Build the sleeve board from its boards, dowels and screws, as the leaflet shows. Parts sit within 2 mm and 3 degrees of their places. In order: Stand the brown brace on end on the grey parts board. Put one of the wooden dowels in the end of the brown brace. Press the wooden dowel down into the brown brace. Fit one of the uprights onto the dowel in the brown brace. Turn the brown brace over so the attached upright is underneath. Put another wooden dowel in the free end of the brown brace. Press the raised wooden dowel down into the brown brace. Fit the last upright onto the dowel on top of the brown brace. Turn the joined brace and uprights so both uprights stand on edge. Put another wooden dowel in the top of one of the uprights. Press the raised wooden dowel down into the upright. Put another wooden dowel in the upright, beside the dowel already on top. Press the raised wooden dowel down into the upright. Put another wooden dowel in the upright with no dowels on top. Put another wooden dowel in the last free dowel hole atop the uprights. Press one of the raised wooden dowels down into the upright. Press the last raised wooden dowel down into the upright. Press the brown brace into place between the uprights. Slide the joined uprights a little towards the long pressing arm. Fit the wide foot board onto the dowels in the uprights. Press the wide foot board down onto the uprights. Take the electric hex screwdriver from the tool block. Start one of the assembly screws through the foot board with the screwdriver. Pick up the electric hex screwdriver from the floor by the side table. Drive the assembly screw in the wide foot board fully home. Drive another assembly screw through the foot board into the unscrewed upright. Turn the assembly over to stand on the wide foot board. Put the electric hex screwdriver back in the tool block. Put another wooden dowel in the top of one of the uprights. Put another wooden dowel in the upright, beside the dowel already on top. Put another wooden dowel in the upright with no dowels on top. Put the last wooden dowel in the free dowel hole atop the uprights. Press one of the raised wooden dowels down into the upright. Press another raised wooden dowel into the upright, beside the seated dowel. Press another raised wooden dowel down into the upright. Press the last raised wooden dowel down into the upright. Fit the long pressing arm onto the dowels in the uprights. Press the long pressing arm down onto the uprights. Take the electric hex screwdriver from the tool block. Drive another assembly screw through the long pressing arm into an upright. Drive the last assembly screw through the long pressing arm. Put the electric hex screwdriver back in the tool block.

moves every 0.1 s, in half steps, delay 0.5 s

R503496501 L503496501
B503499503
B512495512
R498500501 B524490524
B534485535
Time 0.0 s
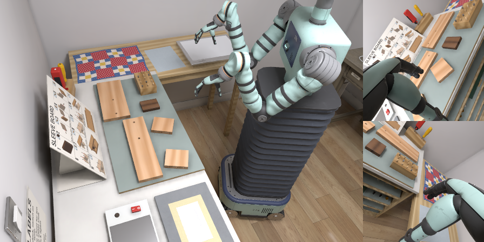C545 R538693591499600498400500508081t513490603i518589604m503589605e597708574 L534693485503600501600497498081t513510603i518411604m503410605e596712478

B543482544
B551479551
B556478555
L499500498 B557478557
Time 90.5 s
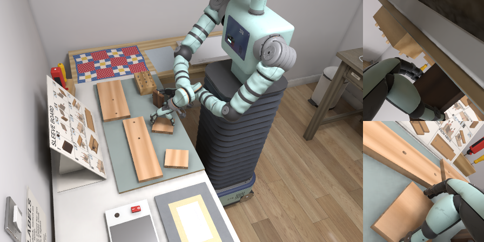C545 R486746489500600498401500513081t512490603i517588605m504591604e508694560 L479742527430509429571502430064t512502604i517426605m503425605e563714479

Rt501506501
Rm500497500
Rt501498499i500504499m500504498
Rt501488495i500514494m500513495
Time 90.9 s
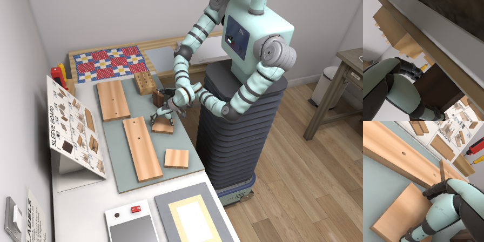C545 R486745489499600498401500513078t512494605i517582606m504586605e508694560 L479742527430509429571501430064t512502604i517426605m503425605e563714479

Rt501482491i500520491m500516493
Rt502481491i501519491m500513494
Rt498487492i500510495
Rt499496497
Ri500499500
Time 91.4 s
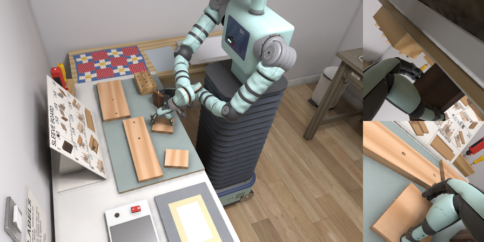C545 R486745489500600498401500513078t512495604i517583605m504587604e508694559 L479742527430509429571501430064t512502604i517426605m503425605e563714479

Ri500499500m500501500
hold
hold
hold
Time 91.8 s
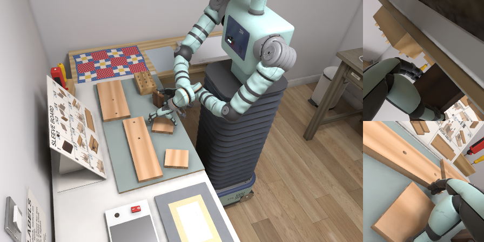C545 R486746489500600499401500513081t512475595i518603596m504602598e508694559 L479742527430509429571502430064t512502604i517426605m503425605e563714479

R503502501
R503506501e492492498
R503508501
R501506502e492490498
R503504501
R503504501
R501504502
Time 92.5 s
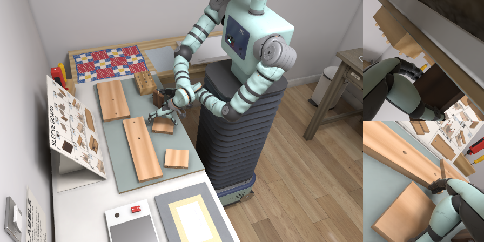C545 R486747489500600499401500513081t513476595i518602596m504603597e507693559 L479742527430509429571502430064t512502604i517426605m503425605e563714479

R501502502
hold
hold
Rt500501501m500498501
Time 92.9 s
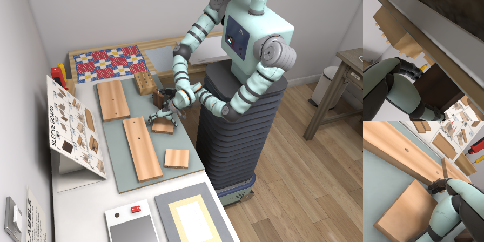C545 R487749489500600498401500513081t513476595i518602596m504603598e506692559 L479742527430509429571501430064t512502604i517426605m503425605e563714479

Rt500505504i500497503m500494504
hold
Ri500496503m500495503
Rt500500499i500493504m500494503
R501498502t500497497i500493504m500495503
Ri500494504m500495503
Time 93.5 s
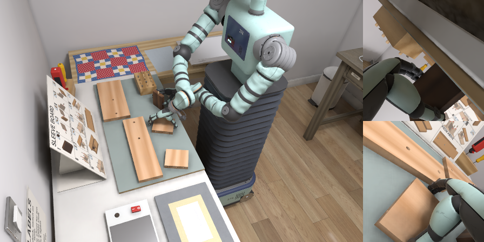C545 R486750489500600499401500513081t512476596i518602596m504602598e507692559 L479742527430509429571502430064t512502604i517426605m503425605e563714479

Ri500495502m500495502
Ri500499500m500495502
Rm500494501
hold
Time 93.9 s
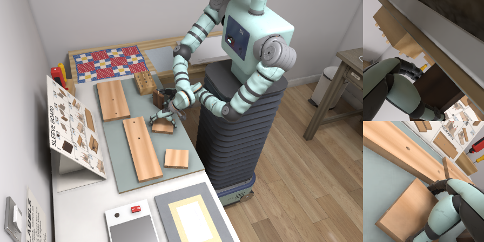C545 R487750489500600498401500513081t512479598i517596600m504595602e506692559 L479742527430509429571502430064t512502604i517426605m503425605e563714479

hold
Rt500501501i500499500m500499500
Rt500505503i500496501m500498500
Rt501510505i500493503m500496501
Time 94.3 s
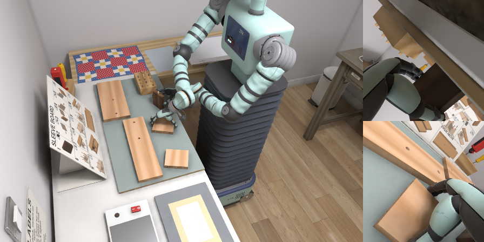C545 R486750489499600499401499513081t512477595i517592602m504591605e506692559 L479742527430509429571501430064t512502604i517426605m503425605e563714479

Rt501511505i500492503m500494501
Ri500492503m500492502
Rt500508503i500490503
Rm500491501
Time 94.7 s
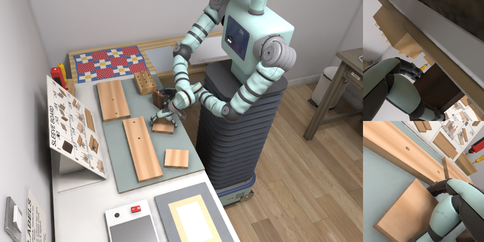C545 R486750489499600499401499513081t512477596i518593602m504591605e506692559 L479742527430509429571501430064t512502604i517426605m503425605e563714479

Ri500489503m500491501
hold
R500498500t500514504i500485504m500489501
R501494502t500515504i499485504m500488501
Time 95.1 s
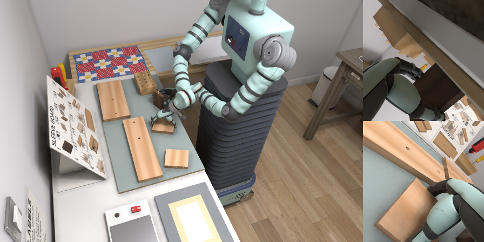C545 R487749489500600498401500513081t513482599i518592603m504591605e506692559 L480742527430509429571502430064t512502604i517426605m503425605e563714479

R501490502
R500484500t499514504i499484504
R500480500t498513503i500483504
R501480502t497513503
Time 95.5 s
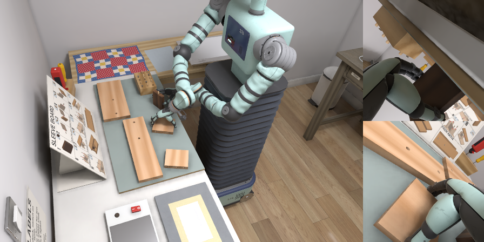C545 R487749489500600498401500513081t513482599i518591603m504590605e506692559 L480742527430509429571501430064t512502604i517426605m503425605e563714479

R502482503
R501486502
R501492502
hold
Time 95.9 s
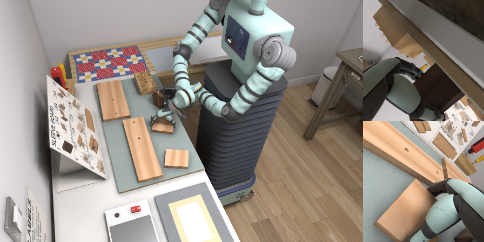C545 R486747489500600498401500513081t514482600i517592603m503590605e506692559 L479742527430509429571502430064t512502604i517426605m503425605e563714479

hold
R503490501500498500500t496512503m501487502
R502484503500496500500
R502476503498494501500
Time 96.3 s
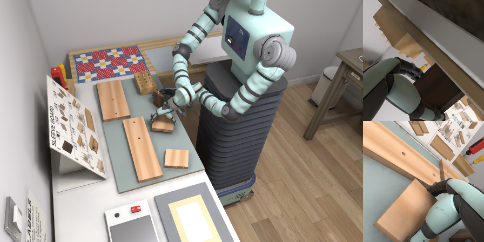C545 R486745489500600498401500513081t513483600i518591603m503590605e506692560 L479742527430509429571502430064t512502604i517426605m503425605e563714479

R502466503497492499500
R501454506499488498500e480488514
R500446507500486500500
R500440507500484500500t499511503
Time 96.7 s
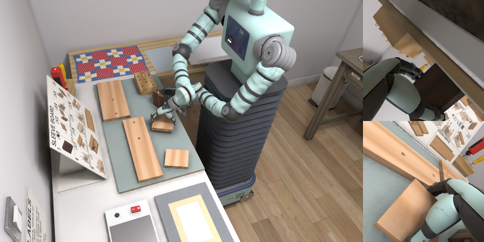C545 R486744489500600498401500512081t513483600i518591603m504590605e505692560 L479742527430509429571502430064t512502604i517426605m503425605e563714479

R501438509499484498500
R497444518500482500500
R495454526500478500500e468484537
R493470532499476498500
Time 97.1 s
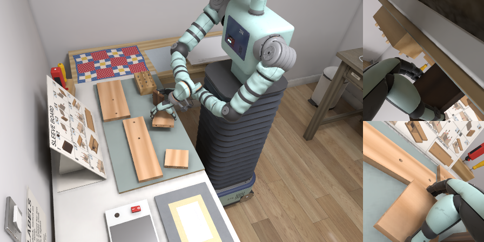C545 R486736490500600497400500504081t511482600i518591603m504590605e501690564 L479742527430509429571502430064t512502604i517426605m503425605e563714479

R492484537499478498500
R491490540499478498500
R494492541499476498500t500510503i499483504
R494494541499478498500
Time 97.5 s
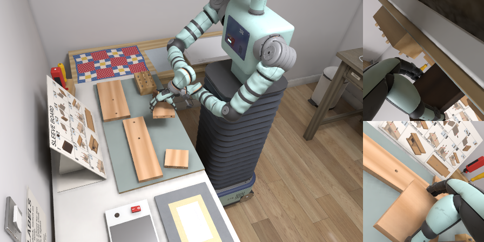C545 R485722494501600497401500488081t512482600i518591603m504590605e496688570 L479742527430509429571502430064t512502604i517426605m503425605e563714479

R494494541499478498500
R492494542499476498500
R492496542499476498500
R492494542499478498500e492482561
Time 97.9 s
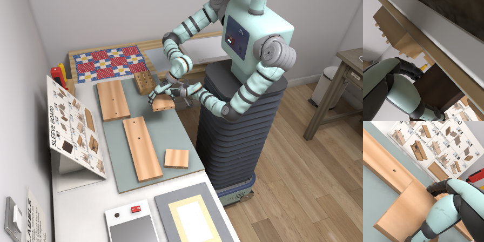C545 R483720502502600496404501472081t512482600i518591603m504590605e490686583 L479742527430509429571501430064t512502604i517426605m503425605e564714479

R492492542499478498500
R494494541497478499500
R493494539497480499500
R494494534500482500500
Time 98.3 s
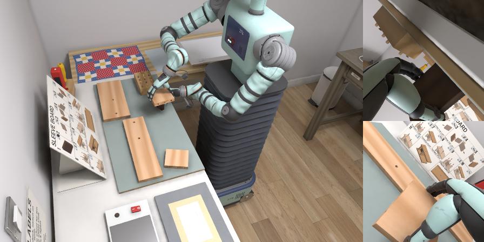C545 R480720511504600495411501455081t513481600i518590603m504589606e488685596 L479742527430509429571501430064t512502604i517426605m503425605e563714479

R496496525500486500500
R497496515499490498500
R499496510501494497500
hold
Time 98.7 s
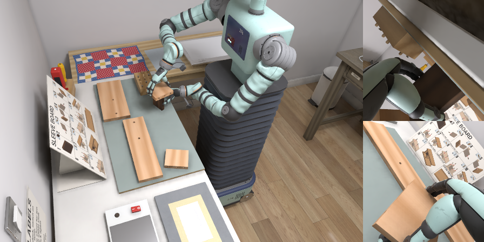C545 R478719520505600494420501441081t513481600i518590603m504589606e487681610 L479742527430509429571501430064t512502604i517426605m503425605e564714479

hold
hold
R502500499501500502500
R502504499
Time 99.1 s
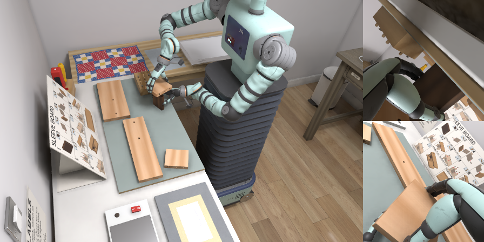C545 R477719525507600494426501433081t513481600i518590603m504589606e488679616 L479742527430509429571501430064t511502604i517426605m503425605e563714479

R502510499499498503500
R503512498500498504500
R503510498t497511503
R503506498499500503500
hold
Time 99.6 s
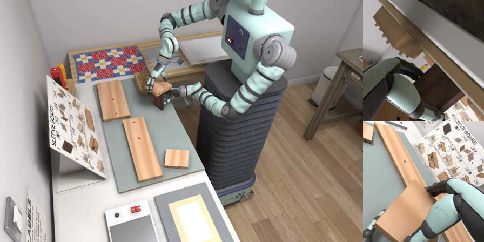C545 R477720525506600495426502432081t513481600i518590603m504589606e488679616 L479742527430509429571501430064t511502604i517426605m503425605e563714479

R502498499
hold
hold
hold
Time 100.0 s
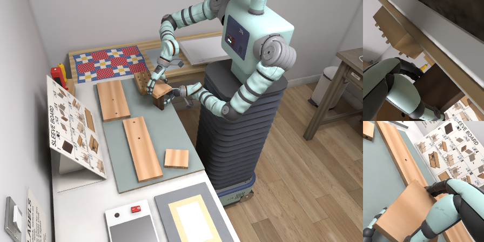C545 R476722525504600495427500432081t513481600i518590603m504589606e489681616 L479742527430509429571501430064t511502604i517426605m503425605e563714479

hold
R503498501
R503500501
R504502500
R502502499
R502500499t499511503i499482504m500487501
R502500499
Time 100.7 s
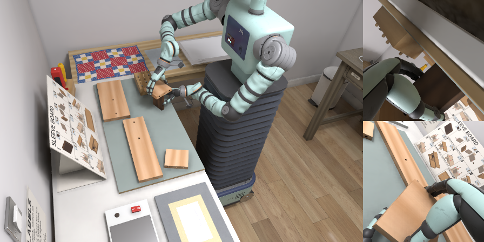C545 R476723525504600495427499432081t513481600i518590603m504589606e489682616 L479742527430509429571501430064t511502604i517426605m503425605e563714479

R503500498
R504502500
R503502501
R502502499
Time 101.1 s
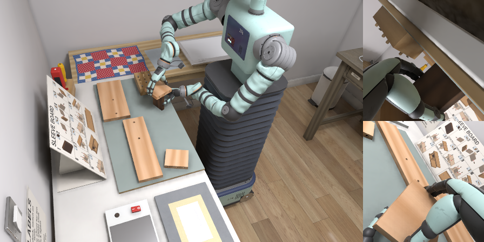C545 R477724525504600495427499432081t513481600i518590603m504589606e490682616 L479742527430509429571501430064t511502604i517426605m503425605e563714479

R502502499
R501504502
R501506502
R501506502
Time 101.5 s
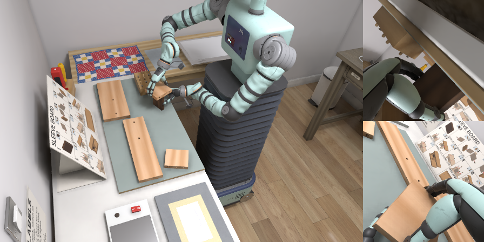C545 R477725525504600495427499432081t513481600i518590603m504589606e490683616 L479742527430509429571501430064t512502604i517426605m503425605e563714479

R502496499
hold
Rt497511503
R503496501
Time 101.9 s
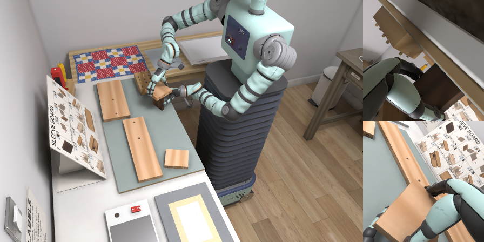C545 R477725525504600495427499432081t514481600i518590603m504589606e490683616 L479742527430509429571502430064t512502604i517426605m503425605e563714479

hold
hold
R502500499t496517504i499478504m501485501
R502504499t496518504i499476503m501484501
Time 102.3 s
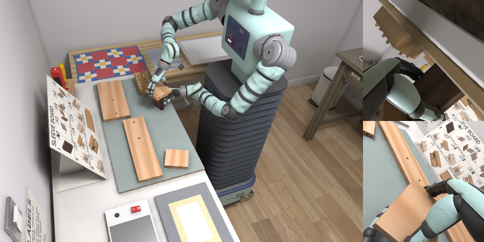C545 R477725525504600495427499432081t514481600i518590604m504589606e490683615 L479742527430509429571501430064t512502604i517426605m503425605e563714479

R503510501
R501512502m500484501
R501512502
R500512500
R500512500
R501512502
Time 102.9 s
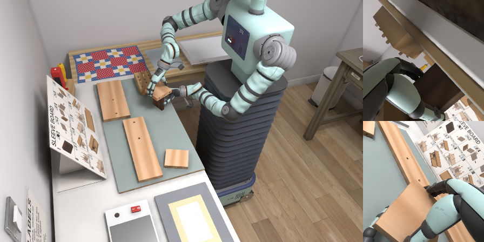C545 R477725525504600495427499432081t513481599i518589604m504589606e490683616 L479742527430509429571502430064t512502604i517426605m503425605e563714479

R501514502
R501514502
hold
R501514502t501528506i499482503m499488500
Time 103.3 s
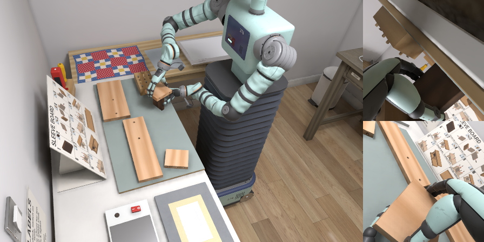C545 R477726524504600495427499432081t513481599i518588604m504588606e490684615 L479742527430509429571502430064t512502604i517426605m503425605e563714479

hold
R501514502
hold
R500516500
hold
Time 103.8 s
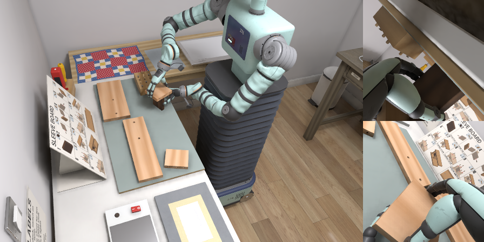C545 R477727525504600495427499432081t514481599i518589603m504589605e491684615 L479742527430509429571502430064t512502604i517426605m503425605e563714479

hold
hold
R500514500
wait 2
R500504500
R500508500
hold
R500506500
R499504498
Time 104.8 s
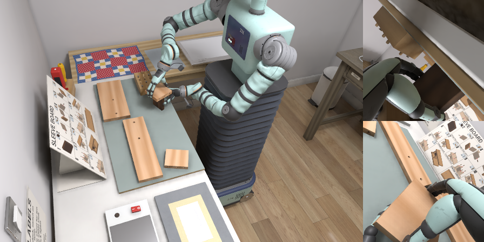C545 R477727525504600495427500431081t515482600i518590603m503590605e490684615 L480742527430509429571502430064t512502604i517426605m503425605e563714479

R501502497
R501498497
R501496497
R501496497
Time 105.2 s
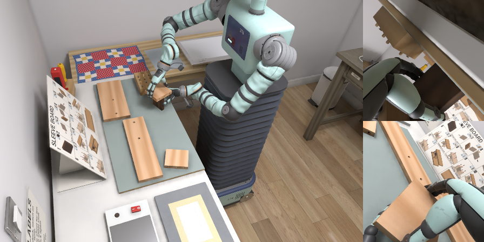C545 R477727525505600496427500431081t515482600i518590603m503590605e490683616 L479742527430509429571502430064t512502604i517426605m503425605e563714479

R502494499
R502494499
hold
hold
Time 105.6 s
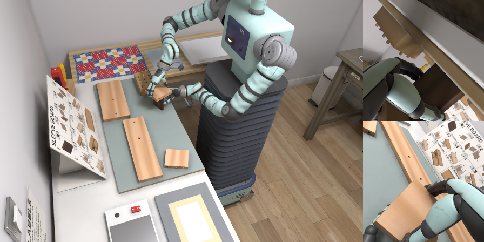C545 R477726525505600496427501432081t515483601i517591603m503590605e490683615 L479742527430509429571501430064t512502604i517426605m503425605e563714479

hold
hold
R501496497t498513504i500490503m500493501
R501498497t500499500i500500501m500500501
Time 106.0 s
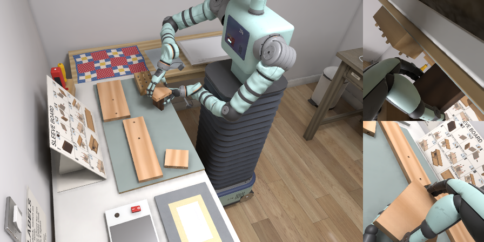C545 R477726525505600496427500432081t515483601i517591603m503591605e490683616 L479742527430509429571501430064t512502604i517426605m503425605e563714479

Ri500501499m500501499
Rt500499499i500501499m500502499
Rt500499499i500500499m500502498
Rt500499498i500504497m500503498
Rt499495496i500510492m500509494
Rt500492493i500516486m500510493
R502490499t497494495i500511490
